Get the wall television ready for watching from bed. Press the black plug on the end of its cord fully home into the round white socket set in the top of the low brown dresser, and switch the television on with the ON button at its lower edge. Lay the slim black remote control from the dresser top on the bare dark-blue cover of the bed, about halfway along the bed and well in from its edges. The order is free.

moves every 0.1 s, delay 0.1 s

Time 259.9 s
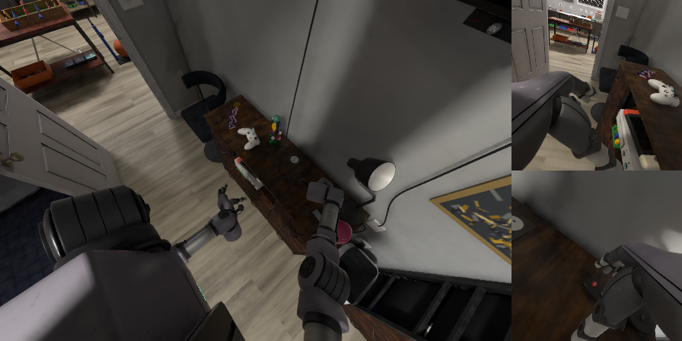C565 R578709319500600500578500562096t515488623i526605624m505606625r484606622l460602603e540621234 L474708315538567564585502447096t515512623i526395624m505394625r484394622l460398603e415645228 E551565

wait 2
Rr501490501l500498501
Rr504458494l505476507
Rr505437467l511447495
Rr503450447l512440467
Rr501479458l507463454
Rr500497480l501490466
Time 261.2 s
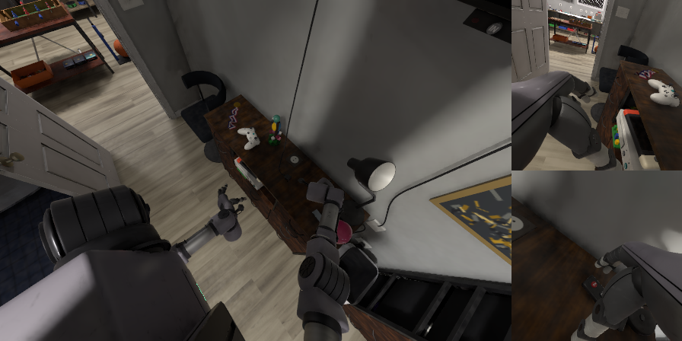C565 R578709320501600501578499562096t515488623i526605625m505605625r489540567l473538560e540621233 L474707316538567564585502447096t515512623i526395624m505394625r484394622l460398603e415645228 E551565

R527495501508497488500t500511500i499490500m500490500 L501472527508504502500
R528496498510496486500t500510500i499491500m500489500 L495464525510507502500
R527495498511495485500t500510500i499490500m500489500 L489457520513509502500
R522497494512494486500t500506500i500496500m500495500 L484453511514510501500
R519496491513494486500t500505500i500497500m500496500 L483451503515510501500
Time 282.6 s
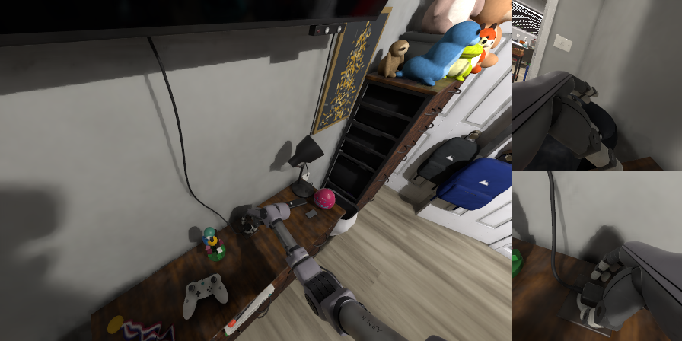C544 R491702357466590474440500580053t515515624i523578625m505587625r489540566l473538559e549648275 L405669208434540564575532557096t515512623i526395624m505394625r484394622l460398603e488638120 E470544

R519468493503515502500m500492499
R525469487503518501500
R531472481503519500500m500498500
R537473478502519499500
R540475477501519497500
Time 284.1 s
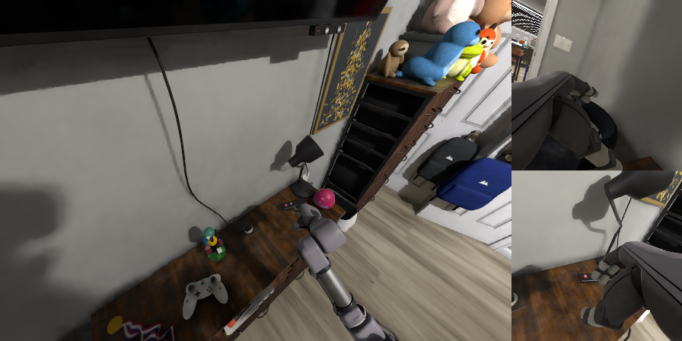C544 R542656339473594523529485595047t515516624i523578625m505578625r489540566l473538559e581659244 L405669208435540564576532557096t515512623i526395624m505394625r484394622l460398603e488638120 E470544

R524450509509515501500
R519448512510513503500
R515448513511512504500
R511449515510509504500
R508449516510507504500
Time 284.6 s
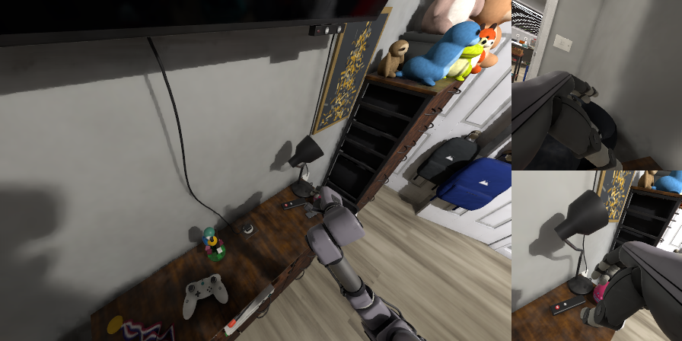C544 R554630344478587544552473581047t515516624i523578625m505578625r489540566l473538559e586654258 L405669208435540564576532557096t515512623i526395624m505394625r484394622l460398603e488638120 E470544

R506449516510505505500
R505448516510504505500
R504448516510503505500
R502449515510501505500
R501447515510500505500
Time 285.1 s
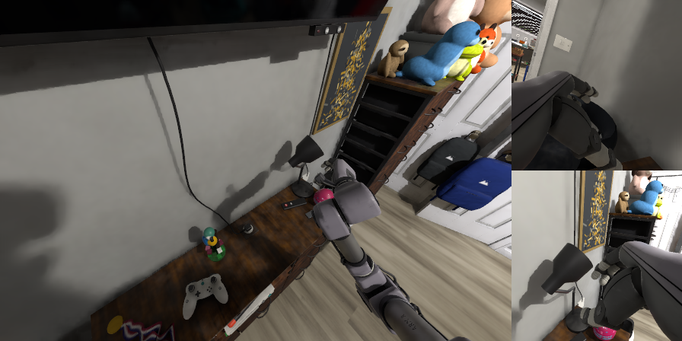C544 R557603353475576560562465570047t515516624i523578625m505578625r489540566l473538559e586644277 L405669208435540564576532557096t515512623i526395624m505394625r484394622l460398603e488638120 E470544

R501447514510499505500
R501447513510498505500
R501447512509497505500
R501446511509496506500
R501447511509496506500
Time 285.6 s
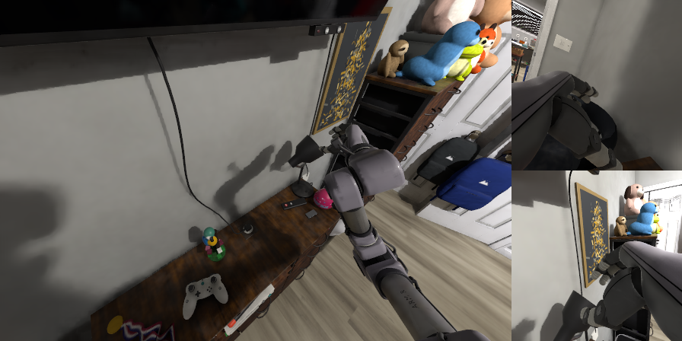C544 R557574361467562571564459565047t515516624i523578625m505578625r489540566l473538559e585630293 L405669208435540564576532557096t515512623i526395624m505394625r484394622l460398603e488638120 E470544

R501448510509495505500
R499446510509493506500
R499447509509491507500
R498446509510490507500
R497449510510489508500
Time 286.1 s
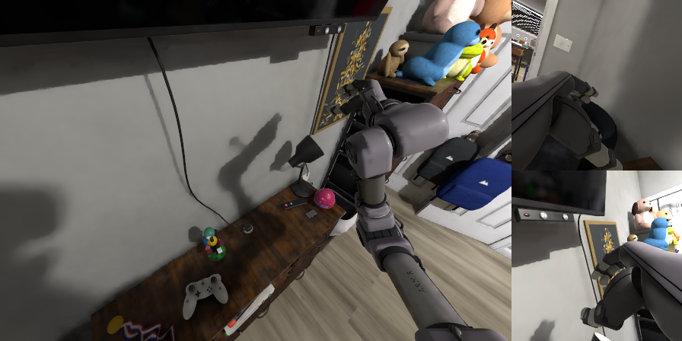C544 R556546366453546575561456566047t515516624i523578625m505578625r489540566l473538559e586614304 L405669208434540564576532557096t515512623i526395624m505394625r484394622l460398603e488638120 E470544

R496454511509488509500
R496464510507489508500
R496475508505492506500
R497488504503495504500
hold
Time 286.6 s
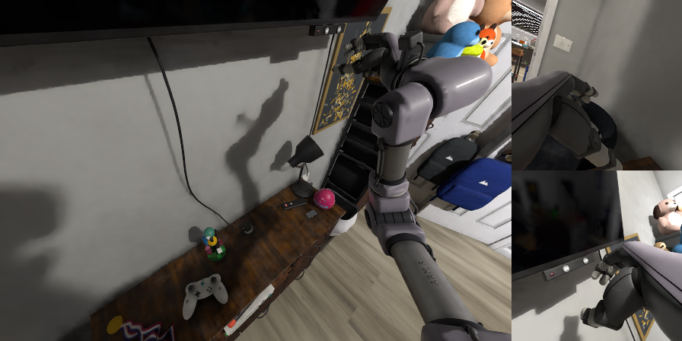C544 R554524371434529569554454571047t515516624i523578625m505578625r489540566l473538559e588602309 L405669208435540564576532557096t515512623i526395624m505394625r484394622l460398603e488638120 E470544

hold
R499500500
hold
hold
Rt509505501i501507500m500502501r500500501
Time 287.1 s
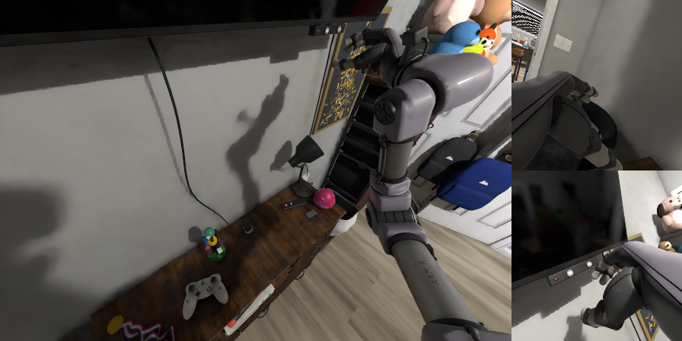C544 R553522371432527568554454571047t515516624i523578625m505578625r489540566l473538559e588602309 L405669208434540564575532557096t515512623i526395624m505394625r484394622l460398603e488638120 E470544

Rt537523496i502524498m500519503r500500513l500499504
Rt552545481i505546487m500545497r499517542l500504524
Rt541562463i505549479m500560484r495565551l493537544
Rt505565456i504534480m500547480r492596522l485574528
Rt485545468i502516487r492586487l484577499
